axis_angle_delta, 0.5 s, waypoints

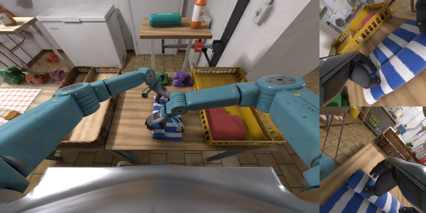R 337 14 50, 0 -10 -100, 1 100 -10, 39, tips 15 20 125, 21 74 126, 4 74 126. L 508 -17 33, 0 12 -99, 0 99 12, 26, tips 15 -26 124, 21 -67 125, 4 -67 125. Base. Head 0 57. Camera 127 0 581, 54 0 -84, 0 -100 0

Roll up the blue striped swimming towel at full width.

right position: 0.0 1.9 -2.2; rotation: -1.00 0.01 0.00 11.5; gripper: 5.6; thumb: 0.0 -0.9 0.0; index: 0.0 0.9 0.0; middle: 0.0 0.9 0.0
left position: -0.1 0.6 0.8; rotation: -1.00 -0.01 0.00 3.1; gripper: 3.0; thumb: 0.0 0.1 0.0; index: 0.0 -0.2 0.0; middle: 0.0 -0.2 0.0
base: 0.0 0.0 0.0
